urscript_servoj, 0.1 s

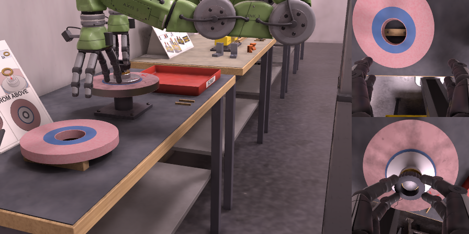R joints -20 34 52 18 132 132 -142, 618 0 180, 0 0 -100, 40 -92 0, 36, tips 19 -27 146, 18 25 145, -18 29 146, -18 -28 146. L joints 15 -9 91 31 121 147 -164, 511 311 181, 0 0 -100, 0 -100 0, 126, tips 18 74 147, 18 -74 147, -18 -74 147, -18 74 147. Torso joints 768. Base. Camera -55 1180 439, 36 -88 -33, -93 -37 -2
servoj([-0.3513, 0.5967, 0.9147, 0.3172, 2.2996, 2.3024, -2.4747]) # right
rq_move(181) # right
set_thumb([0.019, -0.027, 0.146]) # right
set_index([0.018, 0.025, 0.145]) # right
set_middle([-0.018, 0.029, 0.146]) # right
set_ring([-0.018, -0.028, 0.146]) # right
servoj([0.2599, -0.1550, 1.5825, 0.5394, 2.1040, 2.5716, -2.8702]) # left
rq_move(0) # left
set_thumb([0.018, 0.074, 0.147]) # left
set_index([0.018, -0.074, 0.147]) # left
set_middle([-0.018, -0.074, 0.147]) # left
set_ring([-0.018, 0.074, 0.147]) # left
set_torso([0.768])
set_base([0.000, 0.000, 0.0000])

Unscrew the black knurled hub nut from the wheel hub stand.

servoj([-0.3509, 0.5961, 0.9149, 0.3181, 2.2992, 2.3029, -2.4733]) # right
rq_move(212) # right
set_thumb([0.018, -0.014, 0.142]) # right
set_index([0.018, 0.011, 0.141]) # right
set_middle([-0.018, 0.009, 0.140]) # right
set_ring([-0.018, -0.010, 0.141]) # right
servoj([0.2600, -0.1561, 1.5833, 0.5399, 2.1040, 2.5717, -2.8704]) # left
